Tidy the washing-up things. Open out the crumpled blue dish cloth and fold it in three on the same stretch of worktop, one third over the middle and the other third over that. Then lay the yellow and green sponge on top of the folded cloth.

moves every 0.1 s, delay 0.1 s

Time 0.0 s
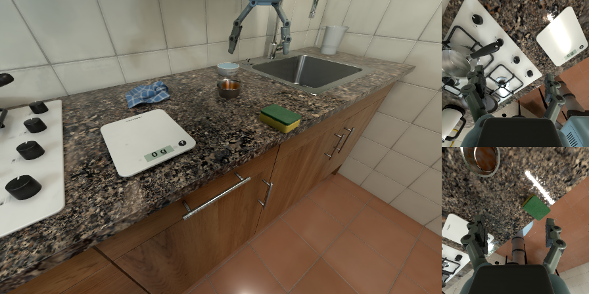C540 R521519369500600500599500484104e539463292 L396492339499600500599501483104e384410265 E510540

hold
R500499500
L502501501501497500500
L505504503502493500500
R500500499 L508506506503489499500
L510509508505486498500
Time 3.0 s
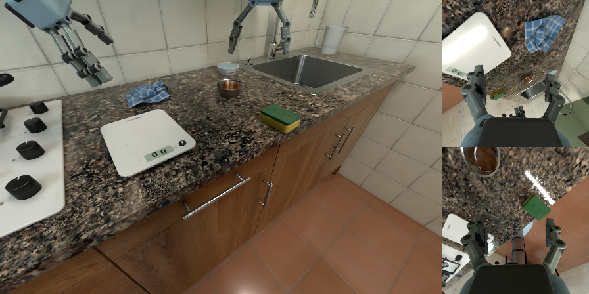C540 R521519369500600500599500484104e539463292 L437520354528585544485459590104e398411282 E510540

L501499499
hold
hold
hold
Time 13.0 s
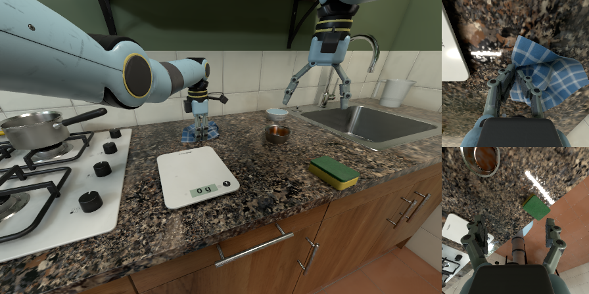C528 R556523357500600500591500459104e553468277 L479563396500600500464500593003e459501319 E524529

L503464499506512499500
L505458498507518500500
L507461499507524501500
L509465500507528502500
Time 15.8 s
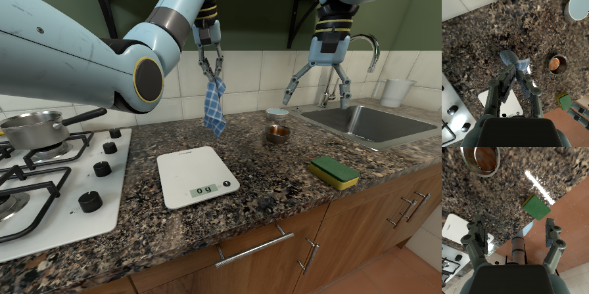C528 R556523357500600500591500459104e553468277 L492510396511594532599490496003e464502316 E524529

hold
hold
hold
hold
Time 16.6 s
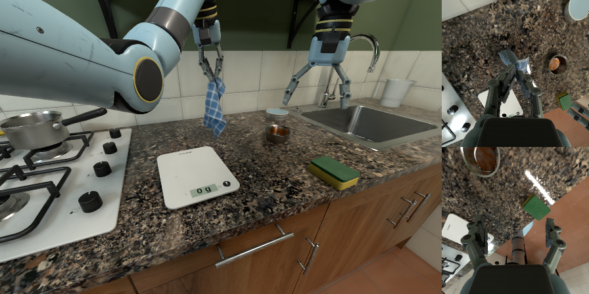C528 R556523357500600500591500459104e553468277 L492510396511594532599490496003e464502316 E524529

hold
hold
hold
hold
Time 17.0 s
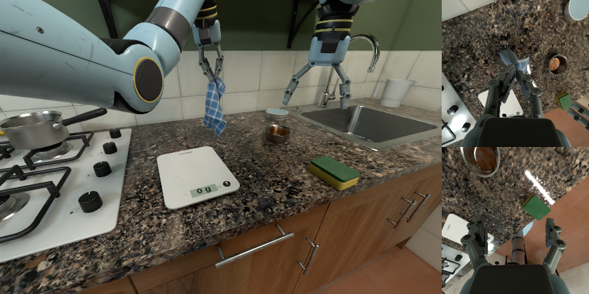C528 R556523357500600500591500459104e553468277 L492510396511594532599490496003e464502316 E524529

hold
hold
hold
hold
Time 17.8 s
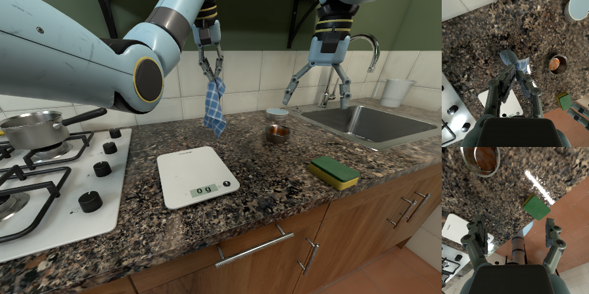C528 R556523357500600500591500459104e553468277 L492510396511594532599490496003e464502316 E524529

L488501513512522509500
L489500513512523509500
L490500512512523510500
L489500512512523510500
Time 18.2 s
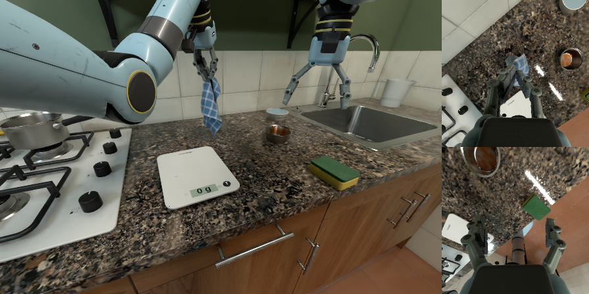C528 R556523357500600500591500459104e553468277 L488511402511589544593505465003e460507316 E524529

L488501512510522511500
L487501514509522513500
L485501515508521515500
L484501514507521516500
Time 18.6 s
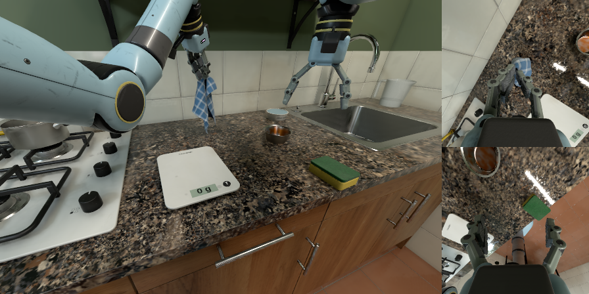C528 R556523357500600500591500459104e553468277 L482511408513584554570531436003e454509316 E524529

L483500514506521516500
L483500515506521516500
L484500515507521516500
L484500515507520517500
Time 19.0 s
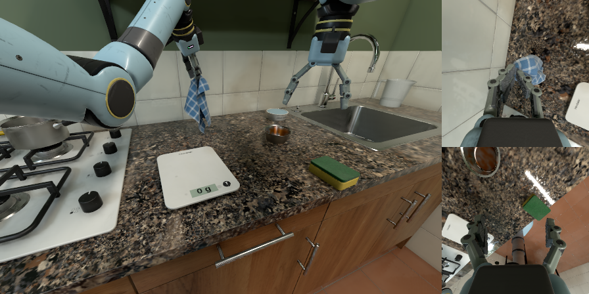C528 R556523357500600500591500459104e553468277 L475512414510582557542548423003e451508317 E524529

L484501515506520517500
L484501514506521516500
L485504510506520515500
L486510504504517514500
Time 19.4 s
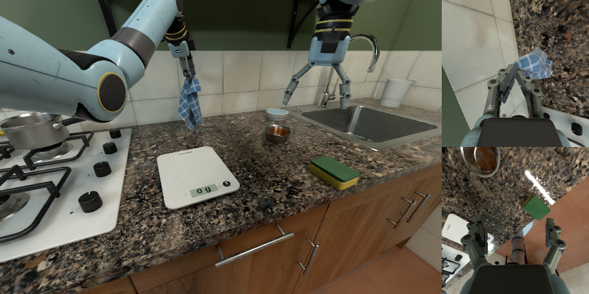C528 R556523357500600500591500459104e553468277 L468512421509579561503561421002e447506318 E524529

L489520491499510509500
L492528480494503504500
L493532474491500502500
L493533472490500501500
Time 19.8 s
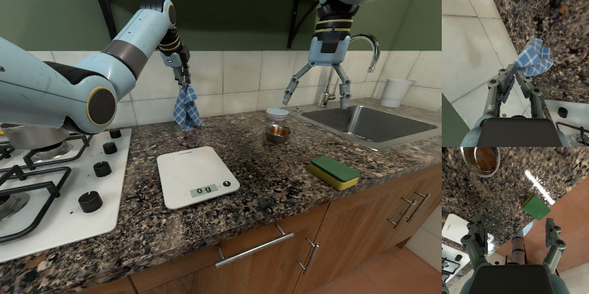C528 R556523357500600500591500459104e553468277 L464521418508581559481559421002e443512316 E524529

L493534470489500501500
L493534469487499501500
L493534468487499502500
L493534468487499502500
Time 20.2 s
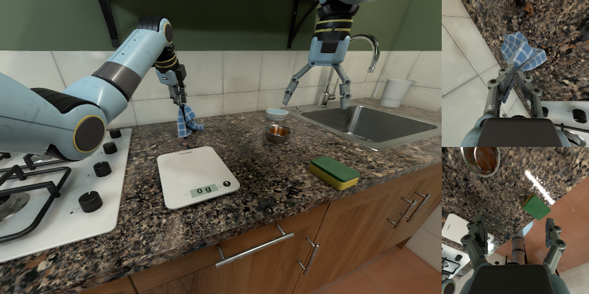C528 R556523357500600500591500459104e553468277 L461535406506589545480545413002e438520311 E524529

L494532469487500501500
L494530470488500501500
L494527472489499502500
L494524475490499501500
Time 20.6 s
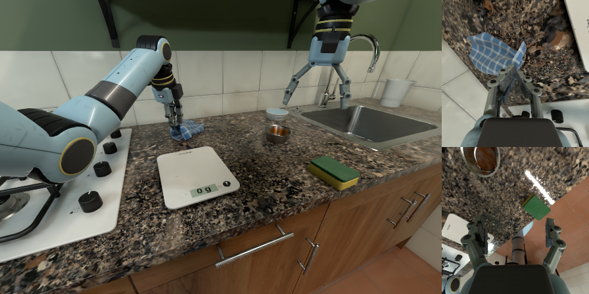C528 R556523357500600500591500459104e553468277 L458549393504596529479529407002e435526306 E524529

L495523476491500501500
L495521477492500501500
L497513486495500501500
hold
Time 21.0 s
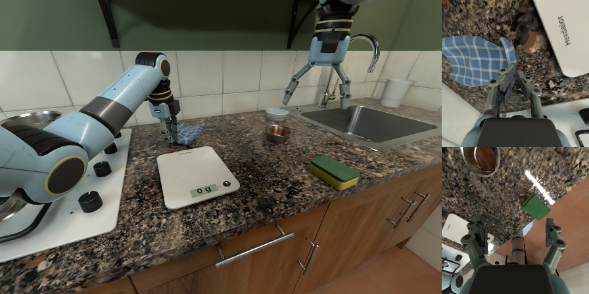C528 R556523357500600500591500459104e553468277 L455560382502599515479515403002e432531301 E524529

L500500499499500500500
hold
hold
L500499499500500500518
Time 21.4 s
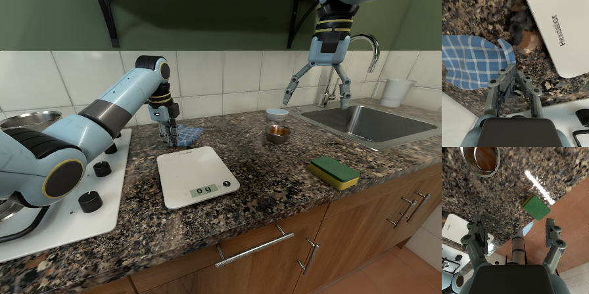C528 R556523357500600500591500459104e553468277 L455561381502599514479514403002e432531301 E524529

hold
hold
hold
hold
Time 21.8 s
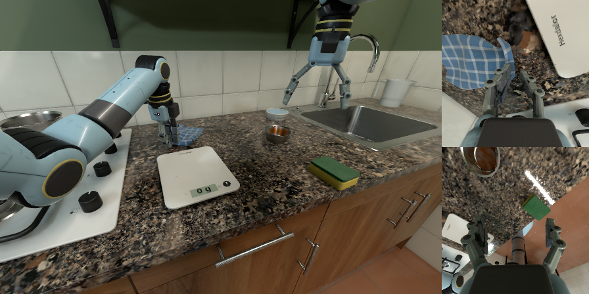C528 R556523357500600500591500459104e553468277 L455561381501599514479514403020e432531301 E524529

hold
L500495500500499500500
L501480501502497499500
L504467505502492498500
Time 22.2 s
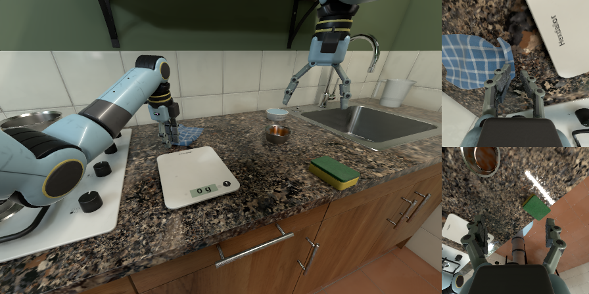C528 R556523357500600500591500459104e553468277 L455560381501599514479514403020e433531301 E524529

L510469516500483497500
L514479526497475496500
L511487522497471496500
L506490512498470496500
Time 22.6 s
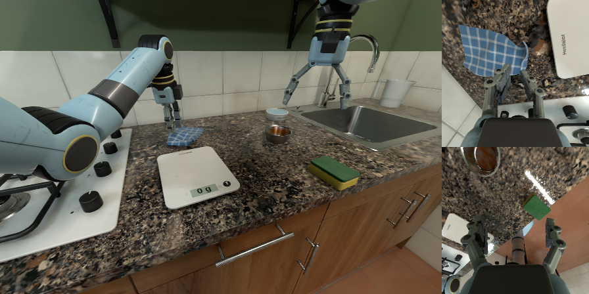C528 R556523357500600500591500459104e553468277 L459548389502599514509514401020e440520310 E524529

L502491507500470496500
L501491506500471496500
L502493506500471496500
L502492507500470496500
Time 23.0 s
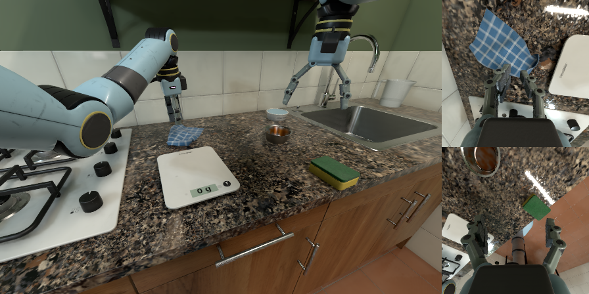C528 R556523357500600500591500459104e553468277 L460545392502599513547511412020e442517312 E524529

L502492507499470496500
L502492506499474496500
L501495503500485498500
hold
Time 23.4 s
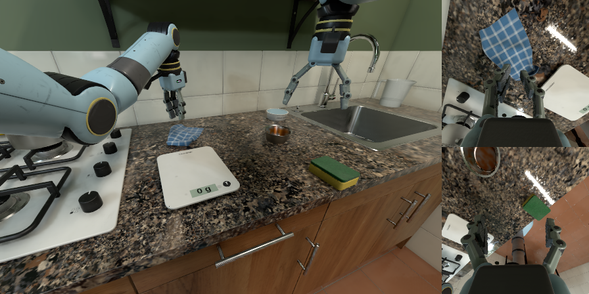C528 R556523357500600500591500459104e553468277 L461542395502599513580506440020e443513315 E524529

hold
L502503500499498500497
L513518503495488500500
L524533506491478500500
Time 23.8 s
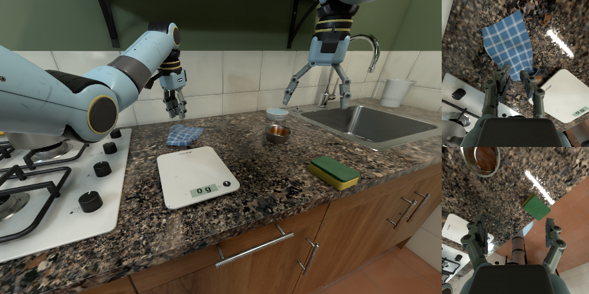C528 R556523357500600500591500459104e553468277 L462543396502599512585505447018e446511316 E524529

L525537505492478500500
L519533504494483500500
L511528502496489500500
L505522500
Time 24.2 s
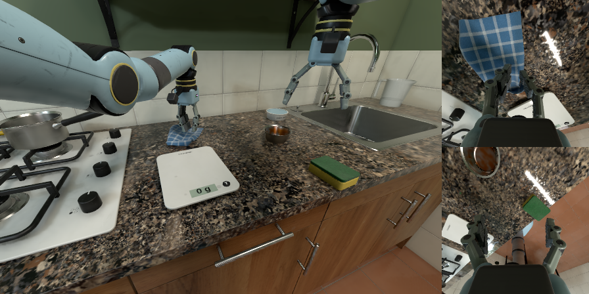C528 R556523357500600500591500459104e553468277 L471557398500600501596500471017e454501319 E524529

L501515500
hold
L500503500
hold
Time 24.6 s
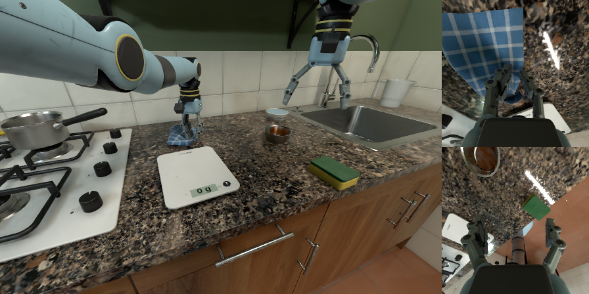C528 R556523357500600500591500459104e553468277 L472563398500600500597500475017e456496321 E524529

hold
L499503499500500500483
L499503500
L498503500
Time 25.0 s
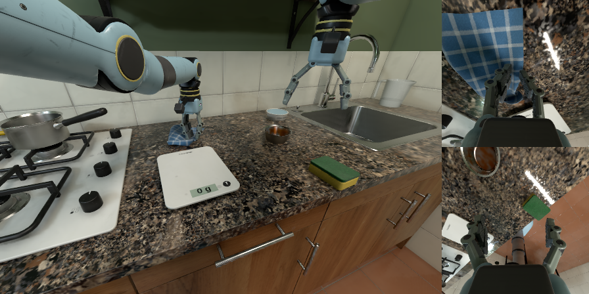C528 R556523357500600500591500459104e553468277 L472563398500600500597500475017e456496321 E524529

L498503500
L497503500
hold
L498502499
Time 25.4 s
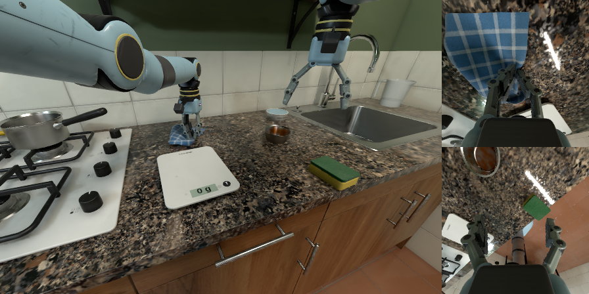C528 R556523357500600500591500459104e553468277 L472563399500600500597500475003e456495321 E524529

L497502500
L497499500
L499486500502500500500
L503471500505500499500
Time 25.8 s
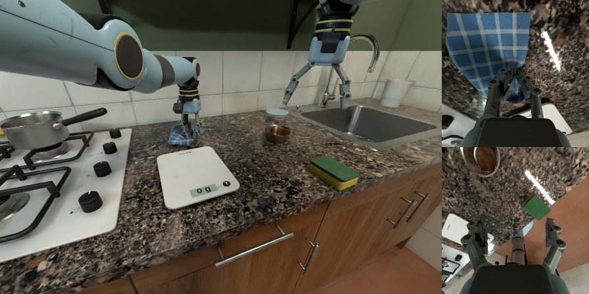C528 R556523357500600500591500459104e553468277 L471562399500600500597500476003e455499320 E524529

L506462499506500498500
L509459498506500498500
L512459498507499498500
L516459497508499497500
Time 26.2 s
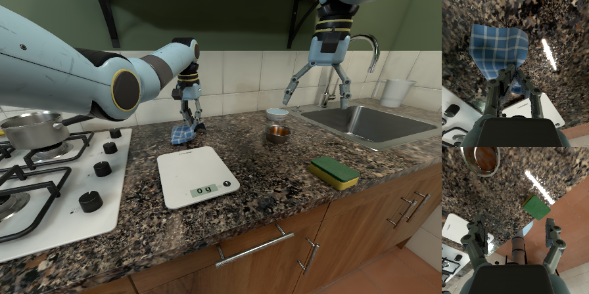C528 R556523357500600500591500459104e553468277 L473548399502600509597501476003e454506317 E524529

L518459496508498496500
L518459496508498496500
L519460496508498497500
L521461497507498497500
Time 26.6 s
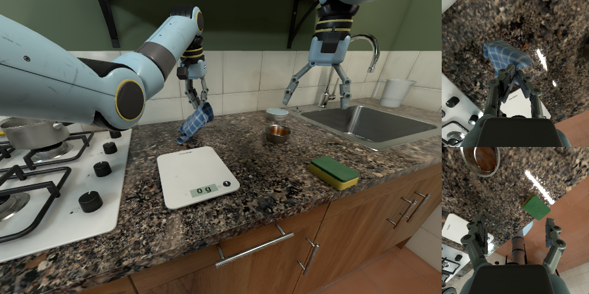C528 R556523357500600500591500459104e553468277 L480531397506597522598499478003e456509316 E524529

L522460497506497496500
L522461497505497495500
L515473498
L506489499501499499500
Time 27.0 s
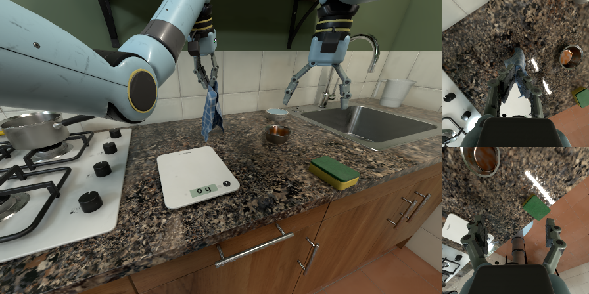C528 R556523357500600500591500459104e553468277 L490514396510594531598495483003e462505316 E524529

hold
hold
L500499500
hold
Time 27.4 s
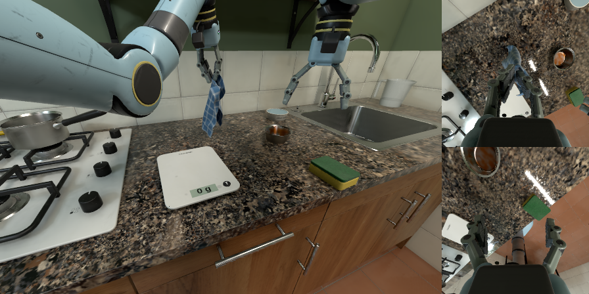C528 R556523357500600500591500459104e553468277 L491512396511594532598495483003e463504316 E524529

hold
hold
hold
hold
